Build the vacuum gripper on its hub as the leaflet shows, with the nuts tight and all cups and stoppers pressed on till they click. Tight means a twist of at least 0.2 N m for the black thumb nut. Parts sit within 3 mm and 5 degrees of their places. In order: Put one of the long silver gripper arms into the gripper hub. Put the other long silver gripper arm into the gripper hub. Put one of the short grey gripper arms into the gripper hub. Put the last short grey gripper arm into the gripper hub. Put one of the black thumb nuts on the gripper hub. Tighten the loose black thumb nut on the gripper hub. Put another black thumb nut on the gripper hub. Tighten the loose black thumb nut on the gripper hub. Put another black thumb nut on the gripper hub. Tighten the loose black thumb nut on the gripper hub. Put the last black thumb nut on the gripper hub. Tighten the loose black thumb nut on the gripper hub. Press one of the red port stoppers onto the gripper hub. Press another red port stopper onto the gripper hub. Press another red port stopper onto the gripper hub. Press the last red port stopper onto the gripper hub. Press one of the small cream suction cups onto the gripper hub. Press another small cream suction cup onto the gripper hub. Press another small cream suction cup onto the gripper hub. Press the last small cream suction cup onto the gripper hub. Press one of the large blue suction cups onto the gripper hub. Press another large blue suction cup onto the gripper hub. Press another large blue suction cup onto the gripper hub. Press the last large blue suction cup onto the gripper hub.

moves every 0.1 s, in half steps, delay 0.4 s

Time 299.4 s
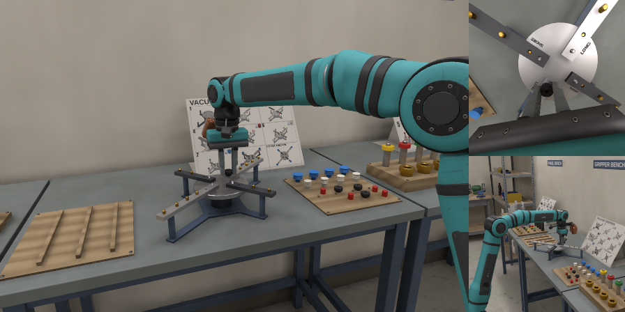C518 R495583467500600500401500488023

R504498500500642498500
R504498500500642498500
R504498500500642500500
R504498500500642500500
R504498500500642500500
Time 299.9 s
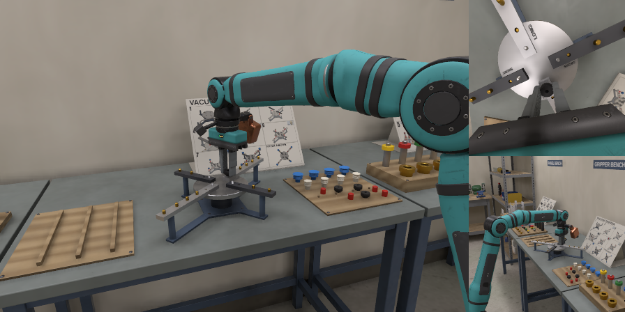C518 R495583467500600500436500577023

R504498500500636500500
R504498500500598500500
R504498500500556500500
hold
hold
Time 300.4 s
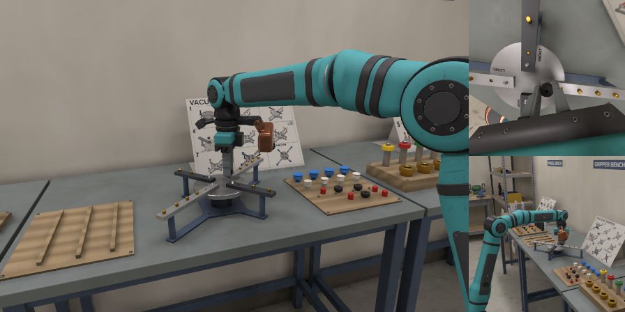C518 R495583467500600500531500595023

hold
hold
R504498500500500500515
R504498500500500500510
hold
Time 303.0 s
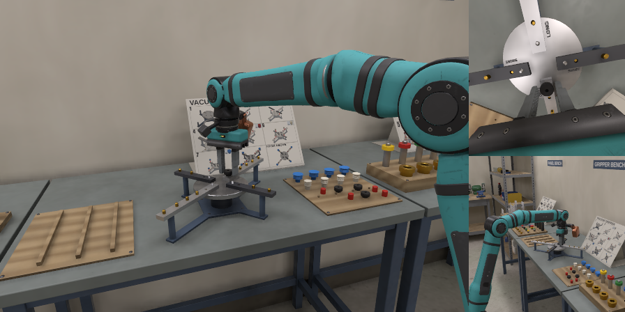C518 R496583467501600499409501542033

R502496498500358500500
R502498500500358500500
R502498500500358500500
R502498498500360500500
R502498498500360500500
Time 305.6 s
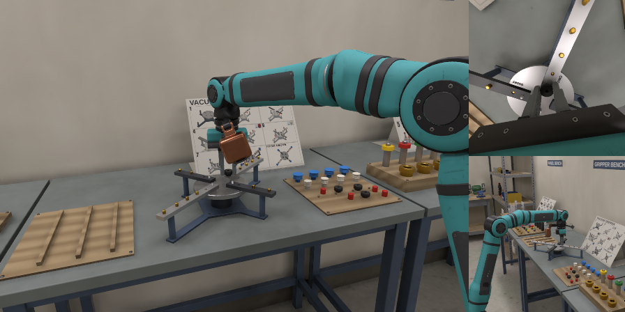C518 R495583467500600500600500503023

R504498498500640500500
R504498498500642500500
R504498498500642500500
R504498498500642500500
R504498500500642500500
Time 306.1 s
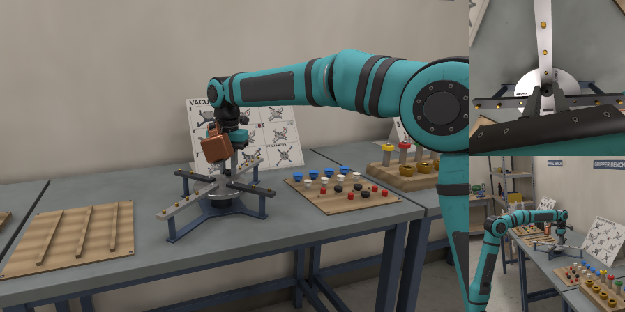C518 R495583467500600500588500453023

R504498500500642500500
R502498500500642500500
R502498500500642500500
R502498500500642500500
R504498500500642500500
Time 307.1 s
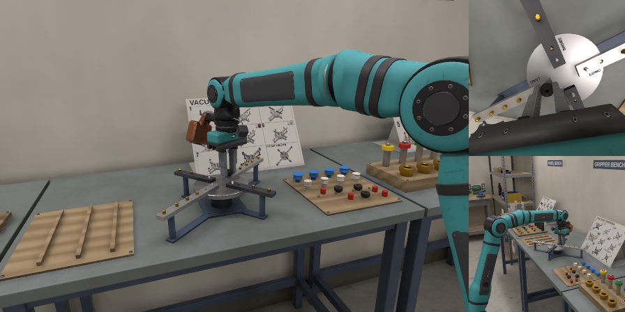C518 R495583467500600500420500440023

R504498500500644500500
R504498500500644500500
R504498500500642500500
R504498500500642500500
R504498500500642500500
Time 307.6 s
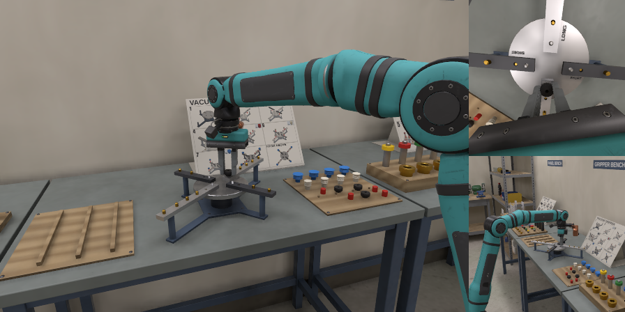C518 R495583467500600500406500535023

R504498500500642500500
R504498500500642500500
R504498500500642500500
R504498500500622500500
R504498498498580500500
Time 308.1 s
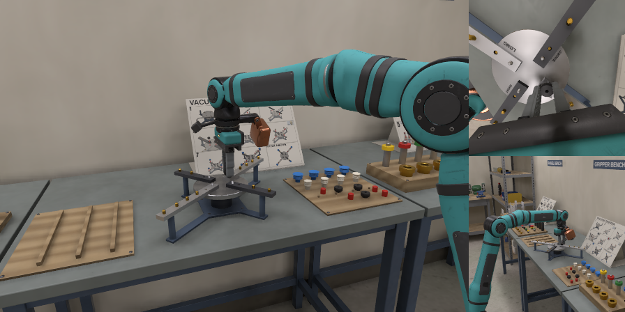C518 R495583467499600500480500598023

hold
hold
hold
R504498498500502500500
hold
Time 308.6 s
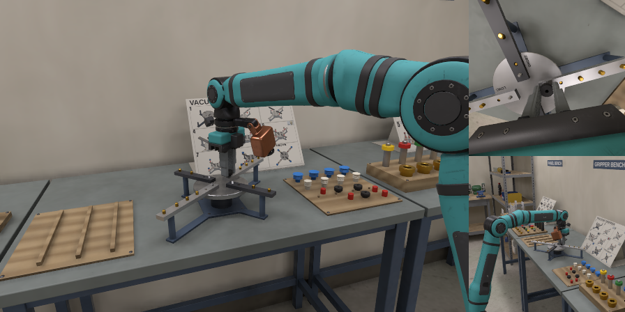C518 R495583467500600500564500577023

hold
R504498498500500500514
R504498498500500500510
hold
R502496500
R502496500500496500500
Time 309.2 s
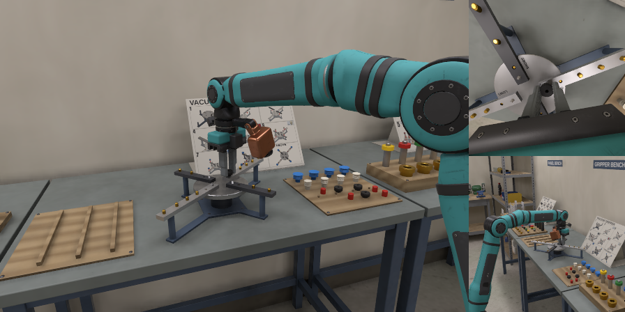C518 R495583467500600500568500573023

R502496500500460500500
R502496498500418500500
R502496498500382500500
R502496498500366500500
R502496498500360500500
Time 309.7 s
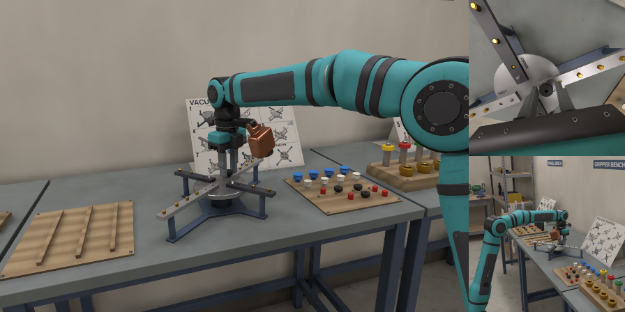C518 R496583467500600500567500574033

R502496498500360500500
R502498498500360500500
R502498498500360500500
R502498498500358500500
R502496498502358502500
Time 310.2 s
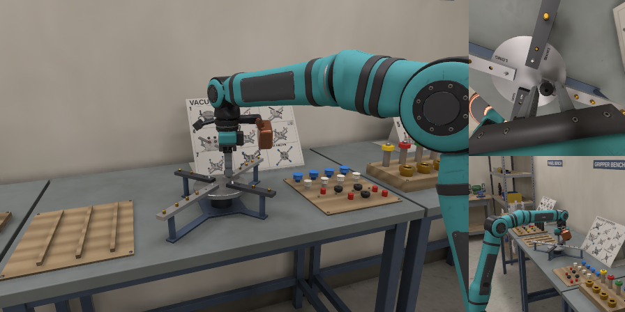C518 R496583467500600500489500599033

R502496500502358502500
R502496500500360502500
R502498500500360500500
R502498498500360500500
R502498498500358500500
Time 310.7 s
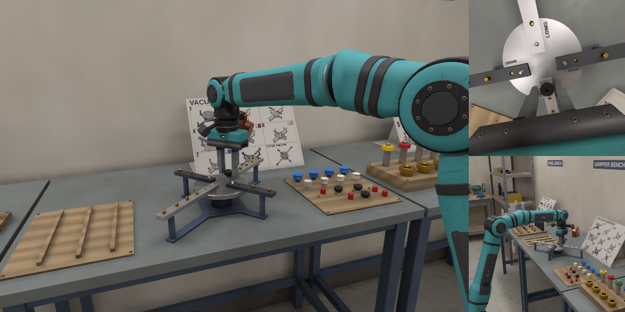C518 R496583467500600500410500544033

R502496498500358502500
R502496498500360502500
R502496498500360502500
R502498498500360500500
R502498500500360500500
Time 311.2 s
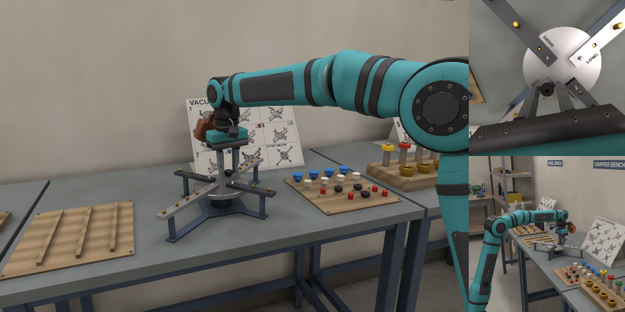C518 R496583467501600500415501447033

R502498500500360500500
R502496500500358500500
R502496498500358500500
R502498498498358500500
R502498498498360500500
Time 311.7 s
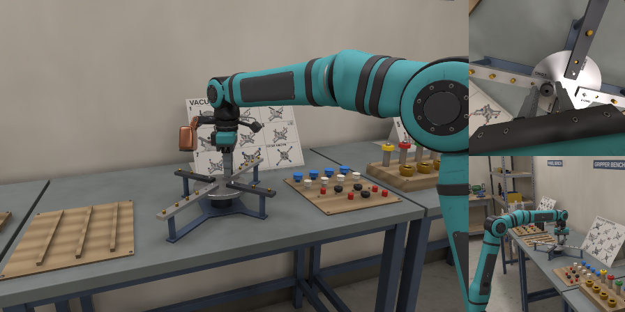C518 R495583467500600500489500401033

R502498500500360500500
R502496498500360500500
R502496498500388500500
R502498498500430500500
hold
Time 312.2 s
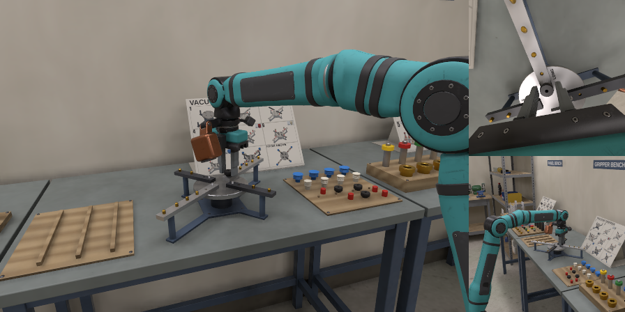C518 R496583467500600500584500446033

hold
hold
hold
R502496498500500500479
hold
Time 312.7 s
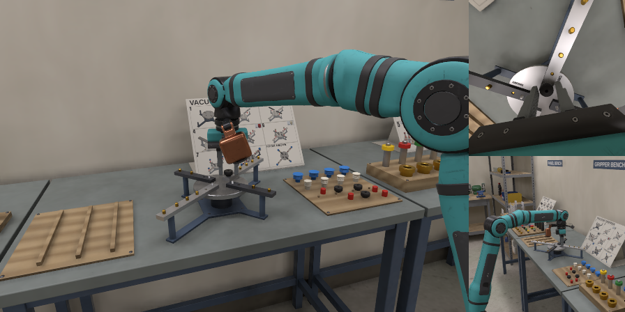C518 R496583467500600500600500503033

hold
hold
R504496500500510500500
R504496500500550500500
R504496500500592500500
R504496498500624500500
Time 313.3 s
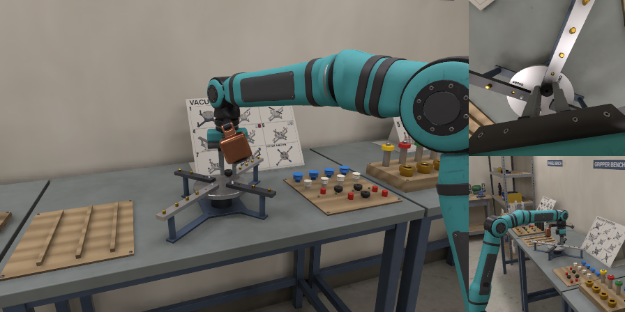C518 R495583467500600500600500504023

R504496498500636500500
R504496498500640500500
R504496498500642500500
R504496498500642500500
R504496500500642500500
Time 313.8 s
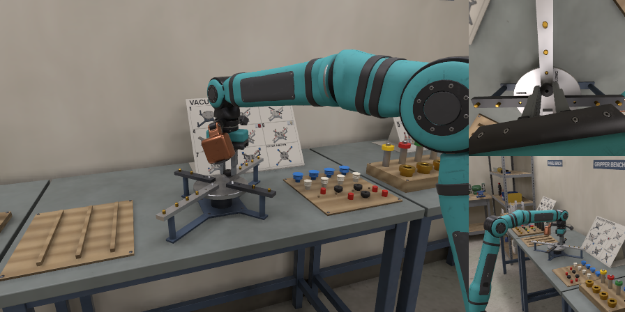C518 R495583467500600500589500455023

R504496500500642500500
R504496500500642500500
R504496500500642500500
R504496500500642500500
R504496500500642500500
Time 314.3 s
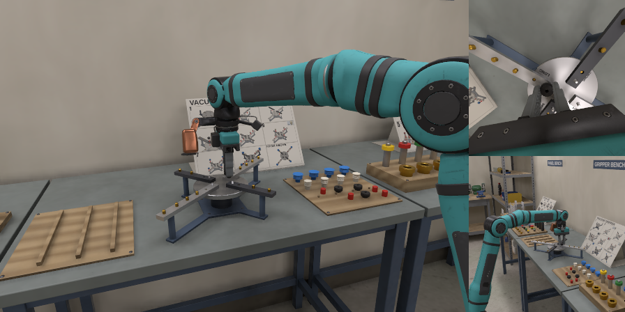C518 R495583467500600500510500401023

R504496500500642500500
R504496500500642500500
R504496500500642500500
R504496500500644500500
R504496500500644500500
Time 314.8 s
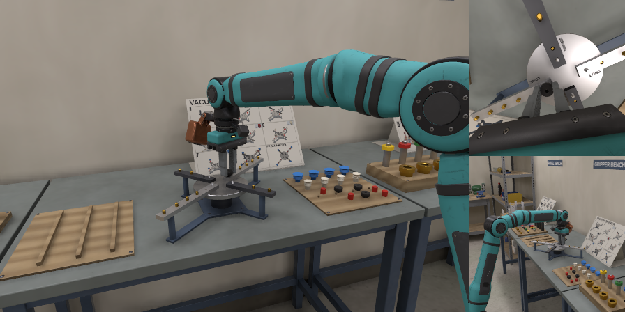C518 R495583467500600500428500430023

R504496500500642500500
R504496500500642500500
R504496500500642500500
R504496500500642500500
R504496500500642500500
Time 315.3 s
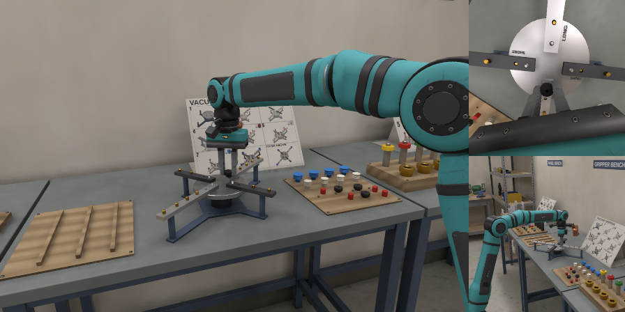C518 R495583467500600500406500534023

R504496500500642500500
R504496500500642500500
R504496500500642500500
R504496500500640500500
R504496500500606500500
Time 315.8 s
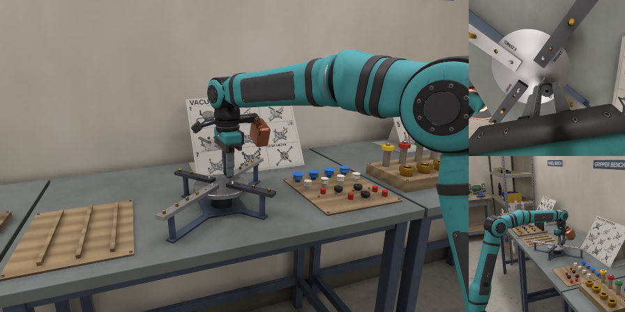C518 R495583467500600500478500597023

R504496500500562500500
R504496500500526500500
hold
hold
hold
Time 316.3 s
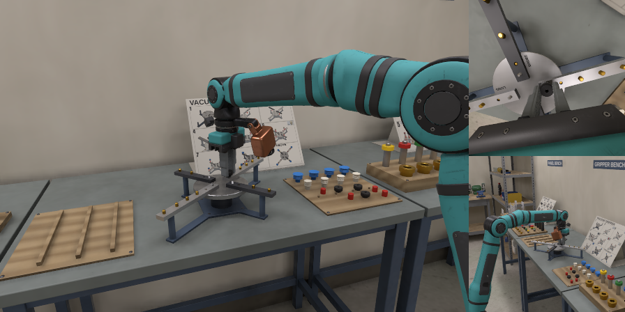C518 R495583467500600500563500578023

R504496500500502500515
R504496500500500500510
hold
hold
R502498498500484500500
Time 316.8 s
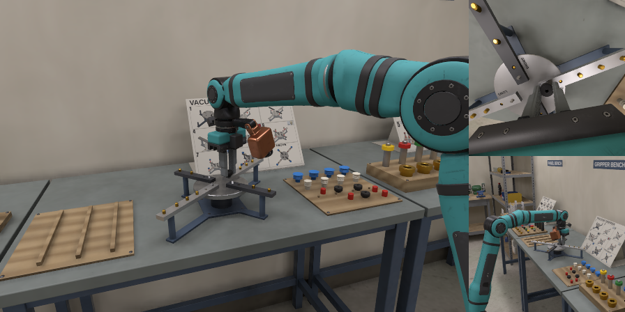C518 R495583467500600500568500573025

R502496498500442500500
R502496498500398500500
R502496498500370500500
R502496498500358500500
R502496498500356500500
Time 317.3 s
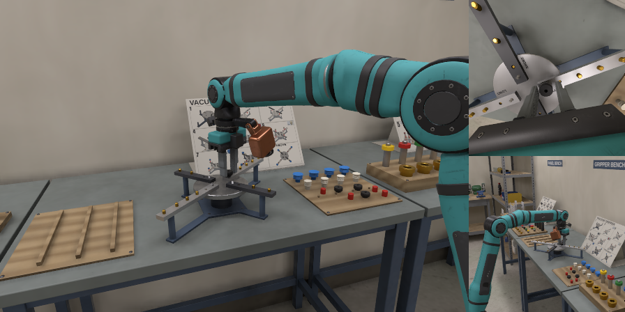C518 R496583467500600500565500576033

R502496498500354500500
R502498498500354500500
R502498498500354500500
R502498498502354500500
R502496498502354502500
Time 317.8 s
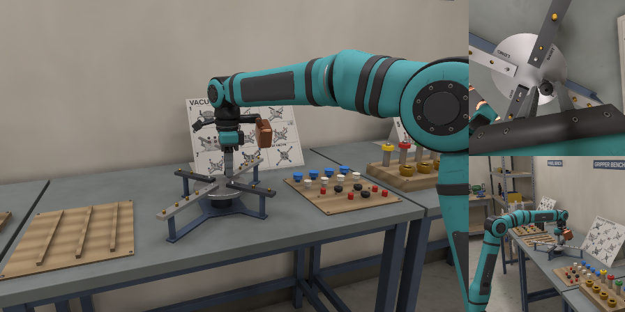C518 R496583467500600500478500598033

R502496498500356502500
R502496498500356500500
R502498500500356500500
R502498500500354500500
R502498500500354502500
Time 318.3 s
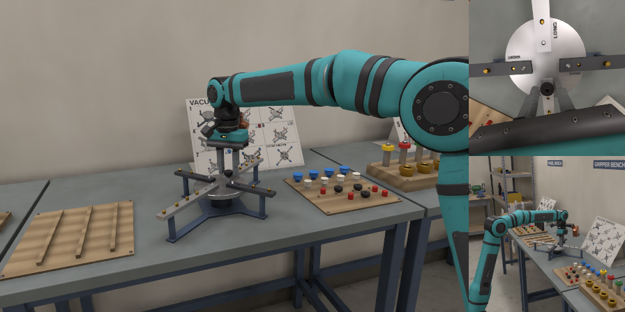C518 R496583467500600500405500530033

R502498498500354502500
R502496498500354502500
R502496498500354500500
R502496498500376500500
R502498500500420500500
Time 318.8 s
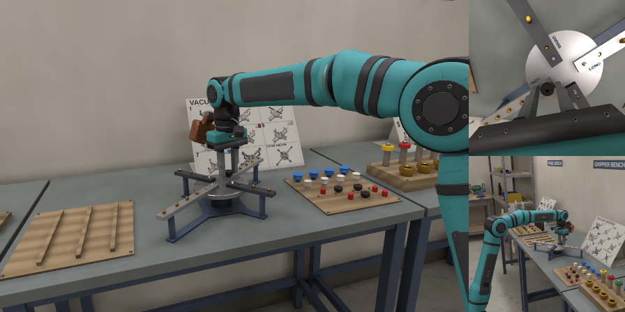C518 R496583467501600500419500442033

hold
hold
hold
hold
R502496498500500500479
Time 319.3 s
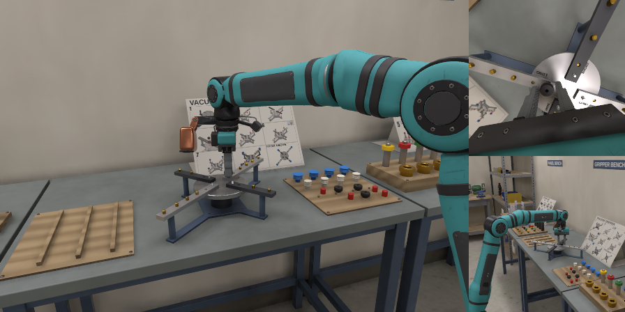C518 R496583467500600500501500400033

hold
hold
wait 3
R502498500500504500500
R502498500500542500500
R502498500500586500500
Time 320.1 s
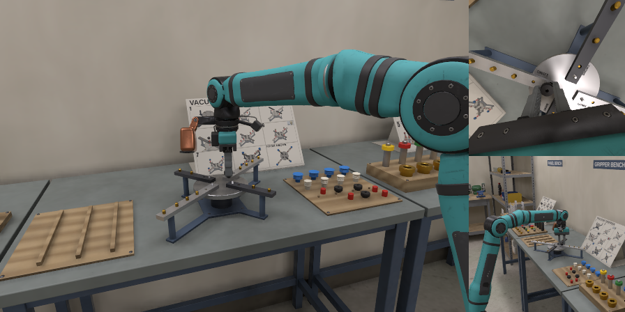C518 R496583467500600500503500400024

R502498500500622500500
R502498500500638500500
R502498500500644500500
R502498500502646500500
R502498500502646500500
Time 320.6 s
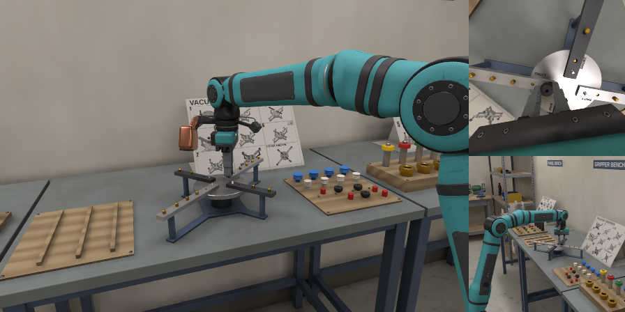C518 R496583467500600500476500403023

R502498500502646500500
R504498500502646500500
R504498500502646500500
R504498500502646500500
R504498500500646500500
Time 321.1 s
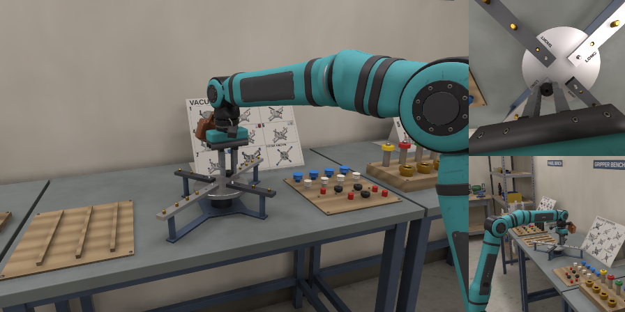C518 R495583467500600500405500469023

R504498500500646500500
R504498500500646498500
R504498500500646498500
R504498500500646498500
R504498500500646500500
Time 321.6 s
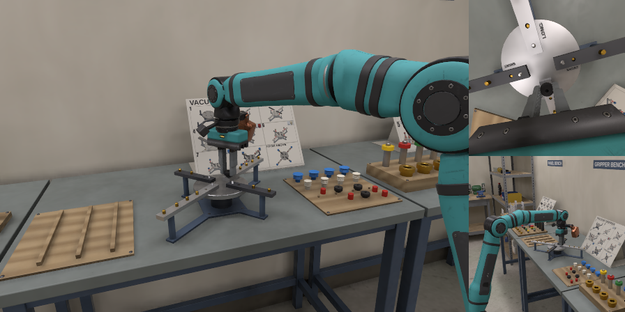C518 R495583467499600500425500566023

R504498500500642500500
R504498500500606500500
R504498500500562500500
hold
R504498500500510500500
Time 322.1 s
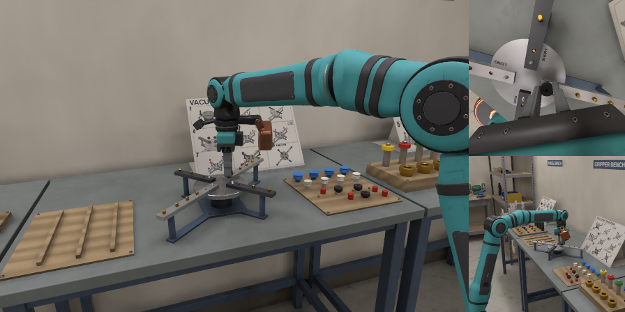C518 R495583467500600500517500599023

hold
hold
R502498500500502500514
R502498500500502500511
hold
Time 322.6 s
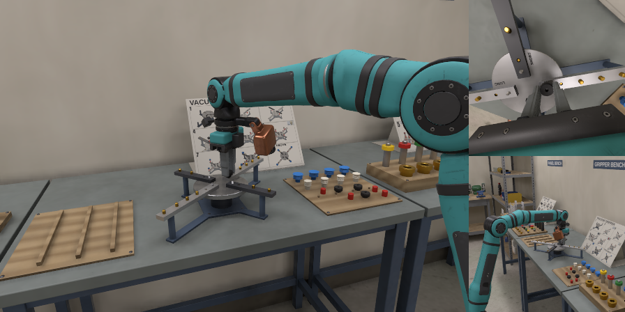C518 R495583467500600500550500586025

hold
R502490498
R502474498
R510456499500494500500
R526442500500482500500
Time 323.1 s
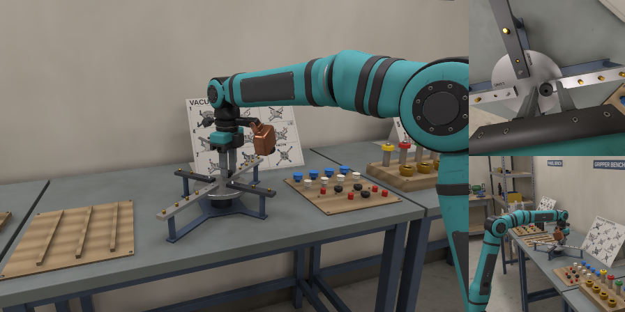C518 R496583467500600500551500586036

R556442504500460500500
R598454506500432500500
R636470511500412500500
R658484510500400500500
R666492511500396500500
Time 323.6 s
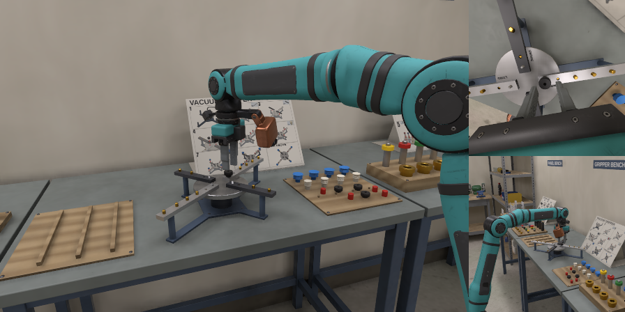C518 R498576467500600500546500589036

R668494511500394500500
R668496513502394500500
R668502513502394500500
R668508513502394498500
R668520511502394498500
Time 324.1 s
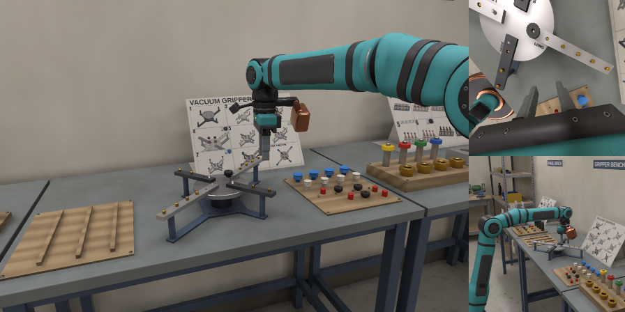C518 R525572470500600499484500599036

R660536510502396498500
R646556509500396498500
R620576508500398498500
R586586506500404498500
R552582501502416500500
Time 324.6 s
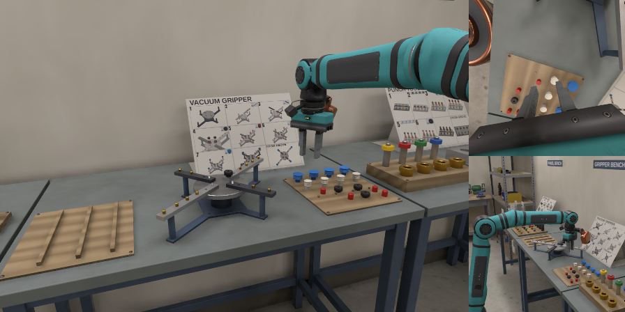C518 R559573473499600500421500561036

R526566500502436500500
R510546499502458500500
R504524498
hold
hold
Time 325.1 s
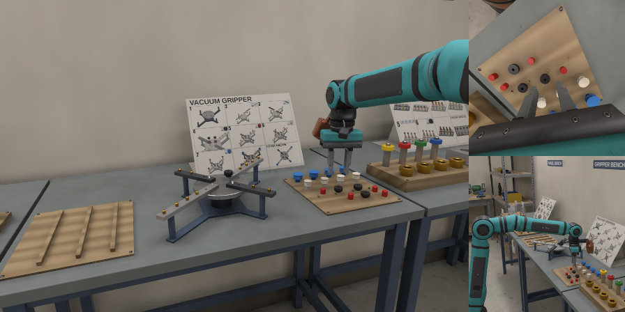C518 R579589475500600500400500497036

hold
hold
hold
R498498498
R496498498
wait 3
R500512496500498500500
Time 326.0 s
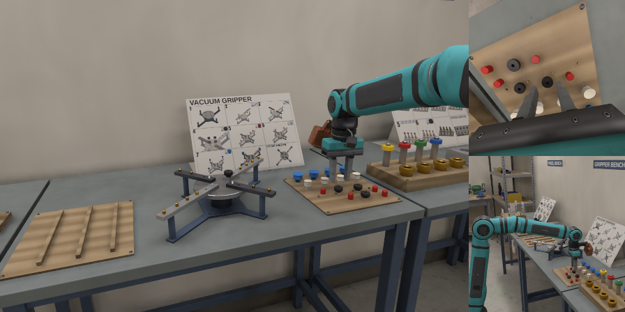C518 R580594475500600500401500484036

R500526496
R498534496
R498532498
R498524498
R500516498
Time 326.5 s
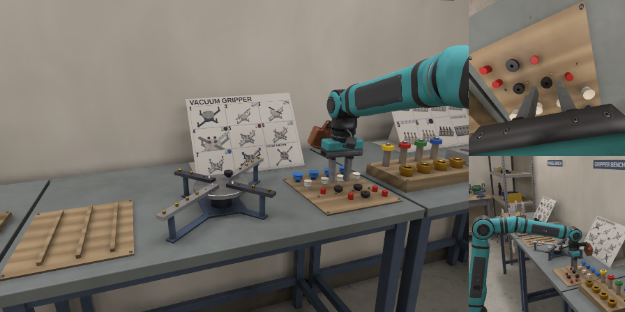C518 R579595475500600500401500484036

hold
hold
R500500498
R500498498500500500464
hold
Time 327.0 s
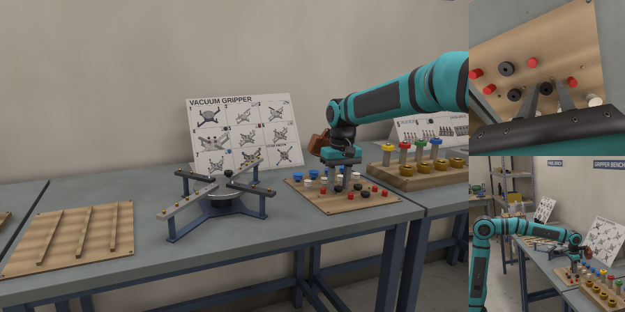C518 R579601475500600500401500483036

hold
hold
R500492498
R500482498
R500466498
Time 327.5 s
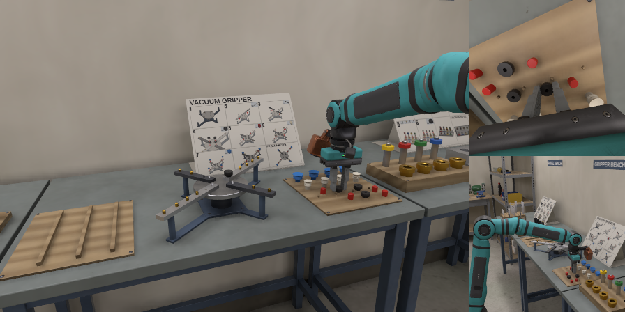C518 R579601475500600500401500483023

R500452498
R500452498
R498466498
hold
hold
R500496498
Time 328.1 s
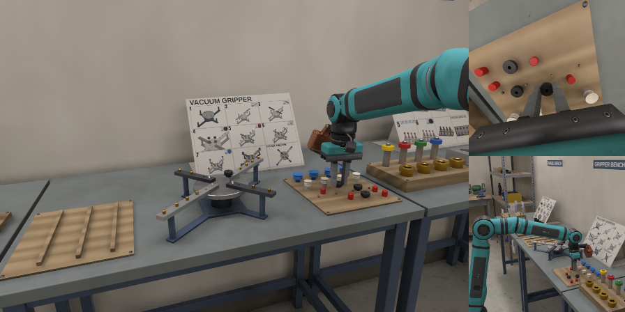C518 R579597475500600500401500483023

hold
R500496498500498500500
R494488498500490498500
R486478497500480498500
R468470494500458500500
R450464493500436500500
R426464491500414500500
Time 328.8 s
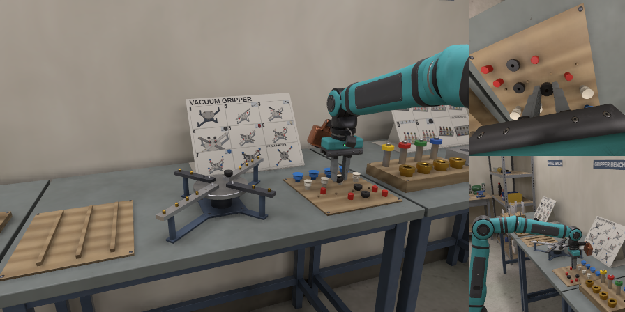C518 R579593475500600500401500483023

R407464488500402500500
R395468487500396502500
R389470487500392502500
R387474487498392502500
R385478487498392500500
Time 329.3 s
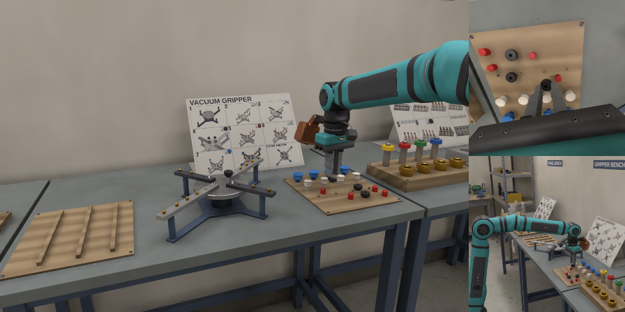C518 R574588474501600500409501458018

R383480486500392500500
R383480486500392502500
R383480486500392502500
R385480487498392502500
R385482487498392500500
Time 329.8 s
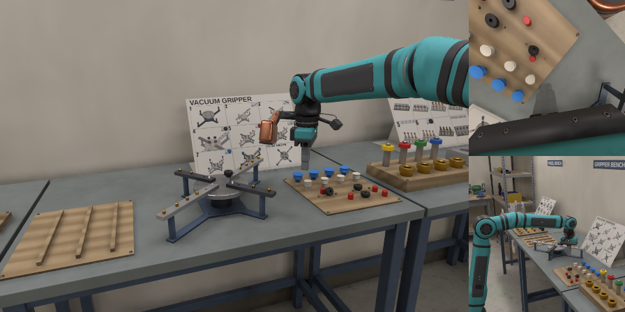C518 R550582472501600500469500405000

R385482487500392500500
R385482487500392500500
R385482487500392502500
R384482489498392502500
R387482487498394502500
